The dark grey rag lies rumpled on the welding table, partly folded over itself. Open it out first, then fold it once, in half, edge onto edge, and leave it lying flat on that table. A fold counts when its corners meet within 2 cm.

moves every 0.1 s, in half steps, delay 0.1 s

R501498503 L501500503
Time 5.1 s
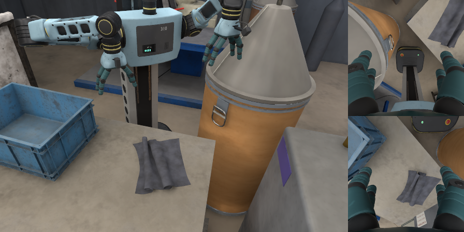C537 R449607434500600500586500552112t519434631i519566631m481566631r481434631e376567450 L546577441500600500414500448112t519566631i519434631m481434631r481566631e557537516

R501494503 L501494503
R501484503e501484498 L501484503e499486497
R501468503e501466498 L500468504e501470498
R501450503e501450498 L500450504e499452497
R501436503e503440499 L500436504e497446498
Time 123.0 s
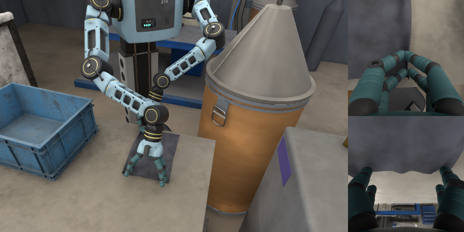C537 R482662373486588454596500472112t518435631i519565632m481565631r481435631e430598445 L472660436467584457406472518000t519502631i519493633m481495631r481511631e546576496

hold
hold
hold
Ri500499500
hold
hold
Rt500500499i500500499
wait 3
Ri500500501
hold
hold
Rt501501501
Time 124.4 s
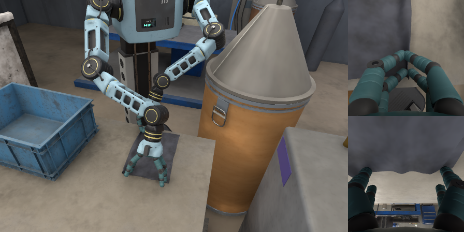C537 R482662373486588454596501472112t518434631i519566631m481565631r481435631e430598445 L472660436467584457406472518000t519502631i519493633m481495631r481511631e546576496

hold
hold
hold
Ri500499500
hold
hold
hold
hold
hold
hold
Rt500500501i500498501
Rt499500500
Rt500501500
Rt500501500
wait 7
Rt501501500
hold
hold
hold
hold
hold
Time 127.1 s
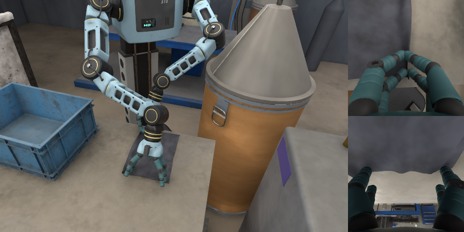C537 R482662373486588454596500472112t519434631i519566631m481565631r481435631e430598445 L472660436467584457406472518000t519502631i519493633m481495631r481511631e546576496

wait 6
Rt500501500
Rt500501501
hold
hold
hold
hold
hold
Rt500502500
hold
hold
hold
Rt500501500
Ri500499500
hold
Rt500500501
hold
hold
hold
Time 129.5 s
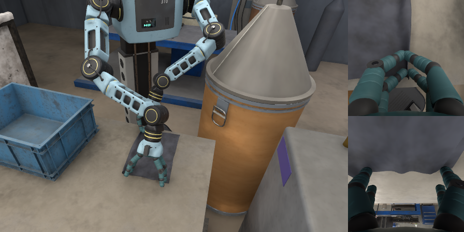C537 R482662373486588454596501472112t518435631i519565631m481565631r481435631e430598445 L472660436467584457406472518000t519502631i519493633m481495631r481511631e546576496

hold
hold
hold
Rt500501500
Ri500499501
hold
hold
hold
hold
hold
hold
Rt501500500
hold
Ri500499500
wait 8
R501498503501500505500 Lt500472480i500541465m500539467r500459469
R503494502503500511500t500501500 Lt500487490i500526481m500524483r500473483
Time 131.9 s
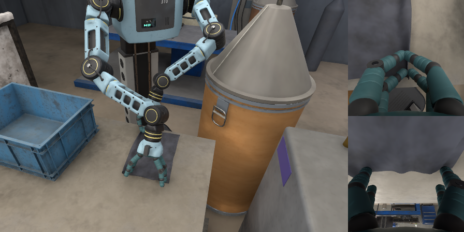C537 R482662373486588454596501472112t519434631i519565631m481565631r481435631e430598445 L472660436467584457406472518000t519502631i519493633m481495631r481511631e546576496

R506492501502500513500 Lt500509498i500499495m500497496r500498496
R512492500501500510500e531482490 Lt500519500i500485499m500482500r500512500
R513496501t500499500e527482490 Lt500519501i500484500m500480500r500514500
R513498498e522482490 Lm500482501r500514501
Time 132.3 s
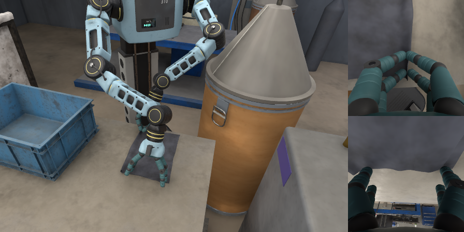C537 R482661373482588455596506473112t519435631i519565631m481565631r481435631e433596444 L472660436467584457406472518002t519509630i519491629m481492630r481511629e546576496

R507498500501500503500 Lm500492500r500507500
R504494500 Lm500495501r500502501
R501472503
R500444504
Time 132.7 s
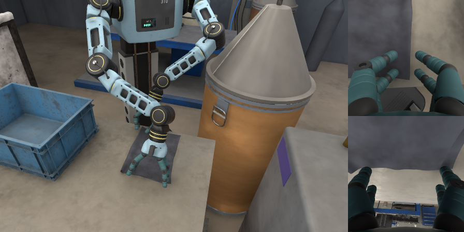C537 R484661373480587456596507472112t519434631i519565631m481565631r481435631e436594443 L472660436467584457406472518029t519523631i519478631m481478630r481524631e546576496

R492412509 Lm500496501r500499500
R484392519i500501500 L501496503t500506500i500493500m500489501r500505500
R475380527 L501474503t500510500i500489501m500483501r500509500
R469378530 L503444506m500482501r500509500
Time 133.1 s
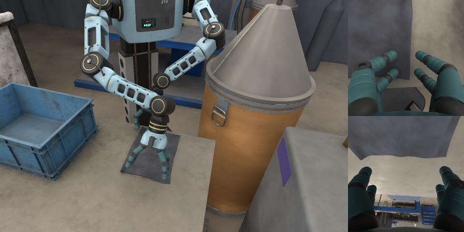C537 R484652373480587456596508473112t519434631i519565631m481565631r481435631e430592441 L472660436467584457406472518030t519523631i519477631m481478630r481524631e546576496

R471394530 L512414519i500494500m500488500
R476416525 L520396537m500499500e555434504
R486448517 L531390555m500504500e566428513
R494472510 L536392565m500505500e573424522
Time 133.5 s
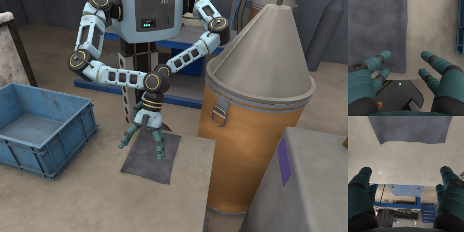C537 R479633378481587455596507473112t519434631i519566631m481565631r481435631e422590438 L473651437467584457406472518049t519533631i519467631m481461631r481532631e552569496

L534408561m500504500
L527428553
L516456532
R499498502 L508478518
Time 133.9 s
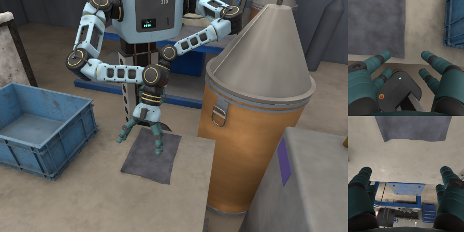C537 R478628379480587456596508473112t519434631i519566631m481565631r481435631e421589438 L479633447467583456406472518050t519533631i519467631m481466631r481533631e562558499

hold
hold
hold
hold
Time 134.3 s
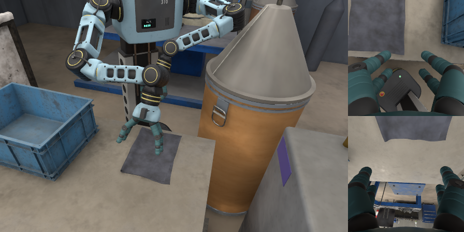C537 R478628379480587456596508473112t519434631i519566631m481565631r481435631e421589438 L480630449467584457406472518050t519533631i519467631m481467631r481533631e564556500

R499514506506500497500
R495532509514498492500
R491554511524496486500
R489568515531494483500
R488580516537492480500
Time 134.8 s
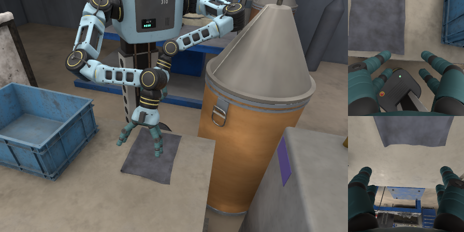C537 R477633380483591461596506474112t519434631i519566631m481565631r481435631e420590439 L480630449467584457406472518050t519533631i519467631m481467631r481533631e564556500

R488584516540492479500
R488584516540492479500
R490578517535492479500
R492568514528494484500
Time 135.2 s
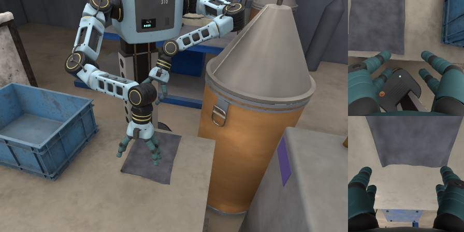C537 R475645382494598479598502478112t519434631i519566631m481565631r481435631e418593441 L480630449467584457406472518050t519533631i519467631m481467631r481533631e564556500

R496554511520496489500
R500542507
R505534503
R508522502
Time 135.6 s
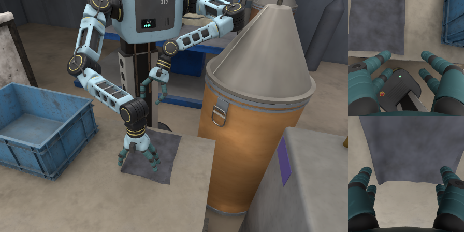C537 R474657384503600496598496481112t519434631i519566631m481565631r481435631e420595442 L480630449467584457406472518050t519533631i519467631m481467631r481533631e564556500

R509512501
R509506501
R509504501
R506502501
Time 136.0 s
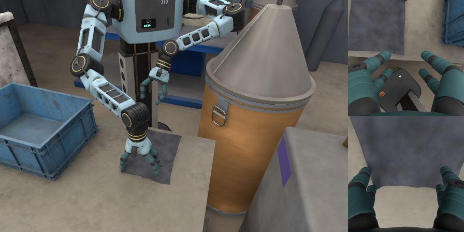C537 R476661384503600497598496481112t519434631i519566631m481565631r481435631e422595442 L480630449467584457406472518050t519533631i519467631m481467631r481533631e564556500

hold
hold
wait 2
R502492501503500488500
R504486500506498478500
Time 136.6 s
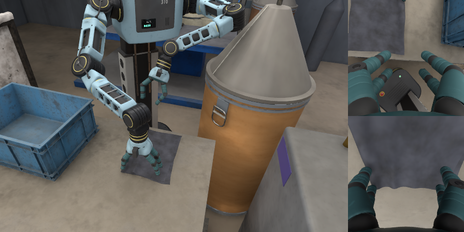C537 R477661384503600496598496481112t519434631i519566631m481565631r481435631e423595442 L480630449467584457406472518050t519533631i519467631m481467631r481533631e564556500

R504480500504498465500
R504478500498498460500
R503478502493500457500
R503478502491500456500
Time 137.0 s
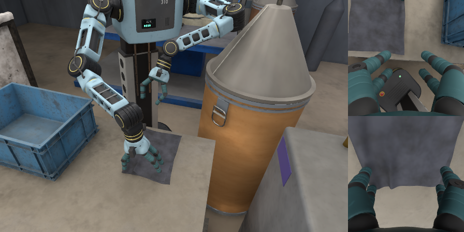C537 R478659384519598498597481482112t519434631i519566631m481565631r481435631e418596443 L480630449467584457406472518050t519533631i519467631m481467631r481533631e564556500

R505482503492500458500
R507486500493500461500
R520490498494500474500
R531494495
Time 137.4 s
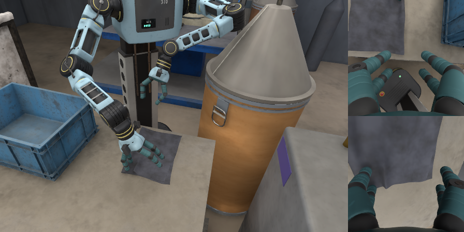C537 R479656384542591494589458484112t519434631i519566631m481565631r481435631e409599447 L480630449467584457406472518050t519533631i519467631m481467631r481533631e564556500

R543496493
R546498492
R548498493
R546498492
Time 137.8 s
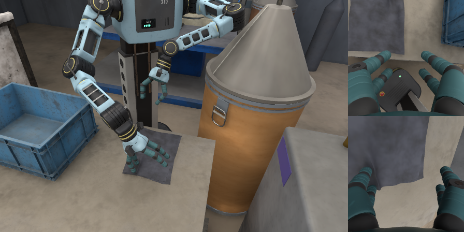C537 R485655382547588493586452484112t519434631i519566631m481565631r481435631e412599447 L480630449467584457406472518050t519533631i519467631m481467631r481533631e564556500

R546498492
R546498492
R547498490
R546498492
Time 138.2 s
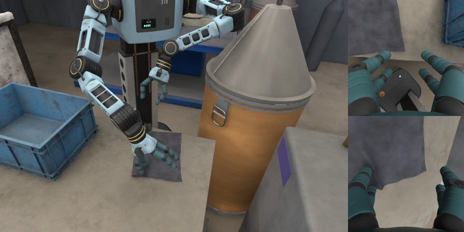C537 R493655381547588493586452484112t519434631i519566631m481565631r481435631e420598445 L480630449467584457406472518050t519533631i519467631m481467631r481533631e564556500

R548498493
R548498493
R546498492
R546496492
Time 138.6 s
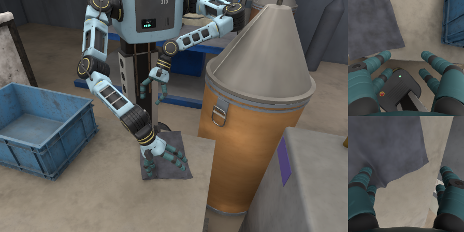C537 R500655379547588493586452484112t519434631i519566631m481565631r481435631e428596443 L480630449467584457406472518050t519533631i519467631m481467631r481533631e564556500

R543490493
R540480495
R526458499
R509434505
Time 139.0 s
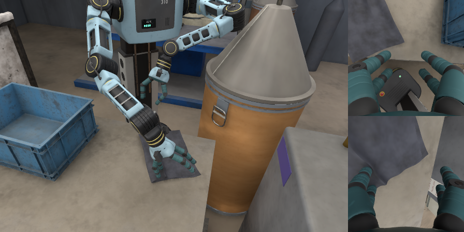C537 R508654377547588493586452484112t519434631i519566631m481565631r481435631e436593442 L480630449467584457406472518050t519533631i519467631m481467631r481533631e564556500

R478410517
R451396529
R431390539
R425392542
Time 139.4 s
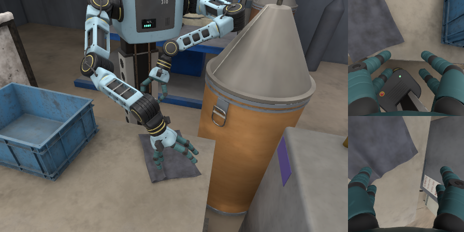C537 R506642379547588492586452484112t519434631i519566631m481565631r481435631e429593440 L480630449467584457406472518050t519533631i519467631m481467631r481533631e564556500

R434408538
R450428531
R470456520
hold
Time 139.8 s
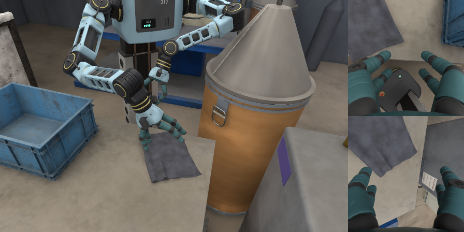C537 R495626384547588492586452484112t519434631i519566631m481565631r481435631e415593441 L480630449467584457406472518050t519533631i519467631m481467631r481533631e564556500

R494492506
hold
hold
hold
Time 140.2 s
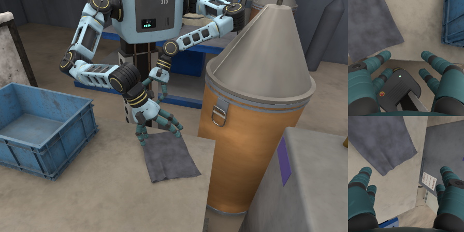C537 R493624385547588493586452484112t519434631i519566631m481565631r481435631e413592441 L480630449467584457406472518050t519533631i519467631m481467631r481533631e564556500

R496508495495496504500 L514506487499496497500
R490518490491494511500 L530514471497494494500
R483532481483488520500 L553526448495488488500
R477542475478486526500 L570532432494486483500
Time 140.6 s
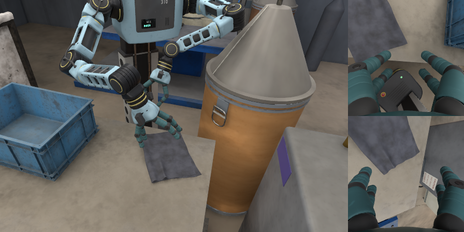C537 R492625384544589491588455487112t519434631i519566631m481565631r481435631e413592441 L482632447469584455405474516050t519533631i519467631m481467631r481533631e564557500

R475552472473482531500 L581538420491484479500e488506493
R472554468470482531500 L586540416490482478500e483508490
R471556467469480533500 L587542414490482478500
R470556469471482534500 L588542412490480478500
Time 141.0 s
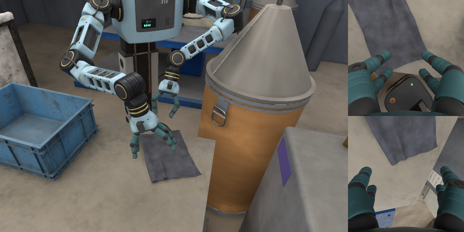C537 R489633380532593483594467500112t519434631i519566631m481565631r481435631e414591440 L494637435481585451402483509050t519533631i519467631m481467631r481533631e563558500

R470556469471482534500 L590542413490480478500
R470556469471482534500 L588542412490482478500
R471554470471480534500 L590542413490482478500
R473554471472482532500 L587540414490482478500
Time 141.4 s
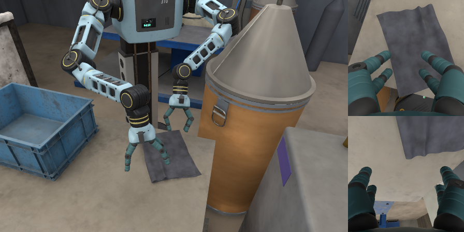C537 R483643373517594470598487514112t519434631i519566631m481565631r481435631e416591440 L509644420497584445400496499050t519533631i519467631m481467631r481533631e558562498

R477552475475484527500 L576540424491484479500
R483552481481488521500 L564542438492486482500
R489550491 L539544460
R493548496494498506500 L520546482
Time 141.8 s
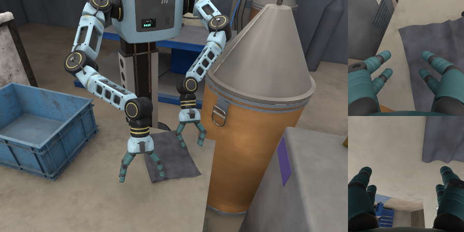C537 R479653368505590457597507525112t519434631i519566631m481565631r481435631e418592440 L524652405513581442401508489050t519533631i519467631m481467631r481533631e550568495

R497542501 L507542495497498498500
R501534503497500501500 L502534501
R500520504
L500508504
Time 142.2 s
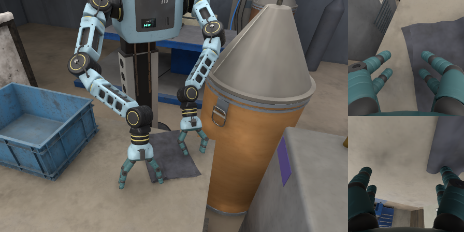C537 R478660367503590456596509525112t519434631i519566631m481565631r481435631e420594441 L525659404515580442401510488050t519533631i519467631m481467631r481533631e545574495

R500502504 L501502505
Ri500499500 L502500508
L504500509
L506498510
